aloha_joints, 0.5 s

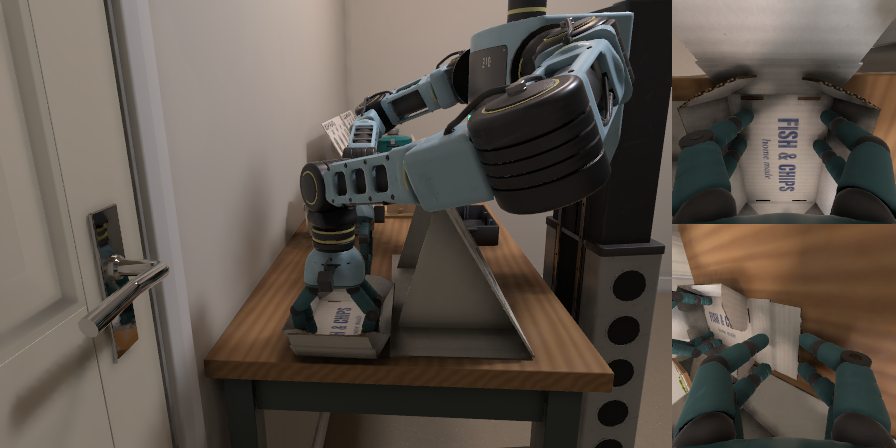R joints 68 48 -101 125 -119 42 2, 347 -7 32, 10 58 -81, -13 -80 -59, 30, tips 19 -23 131, 19 23 131, -19 23 131, -19 -23 130. L joints 66 60 -89 119 -111 78 50, 387 217 16, 0 1 -100, 98 -17 0, 69, tips 19 46 131, 19 -39 131, -19 -51 131, -19 42 131. Torso joints 704. Base. Camera 390 858 359, -1 -96 -27, -100 2 -4
[1.146, 1.053, -1.552, 2.068, -1.932, 1.370, 0.877, 0.62, 0.019, 0.046, 0.131, 0.019, -0.039, 0.131, -0.019, -0.051, 0.131, -0.019, 0.042, 0.131, 1.187, 0.834, -1.756, 2.181, -2.083, 0.725, 0.030, 0.27, 0.019, -0.023, 0.131, 0.019, 0.023, 0.131, -0.019, 0.023, 0.131, -0.019, -0.023, 0.130, 0.704, 0.000, 0.000, 0.000]

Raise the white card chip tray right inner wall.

[1.134, 1.050, -1.562, 2.056, -1.945, 1.354, 0.876, 0.78, 0.019, 0.045, 0.131, 0.019, -0.058, 0.130, -0.019, -0.047, 0.131, -0.019, 0.054, 0.131, 1.161, 0.821, -1.760, 2.160, -2.111, 0.705, 0.043, 0.27, 0.019, -0.024, 0.131, 0.019, 0.023, 0.131, -0.019, 0.023, 0.131, -0.019, -0.023, 0.130, 0.704, 0.000, 0.000, 0.000]
